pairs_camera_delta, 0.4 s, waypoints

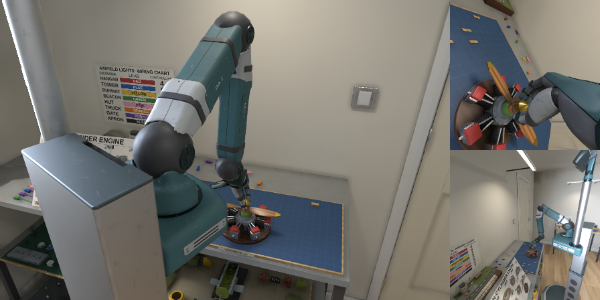R 69 178 1119, 27 87 41, 14 -46 88, 29, tips 15 25 124, 24 69 125, 6 69 125. Base. Camera 794, -1 -89 -47

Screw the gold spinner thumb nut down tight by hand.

position x=+0 y=+0 z=+0 rotation rx=+0.0 ry=+0.1 rz=+0.0 grip=-23 thumb thumb_x=+2 thumb_y=+22 thumb_z=-7 index index_x=-2 index_y=-10 index_z=-3 middle middle_x=+0 middle_y=-11 middle_z=-3 | base forward=+0 left=+0 turn_left=+0.0
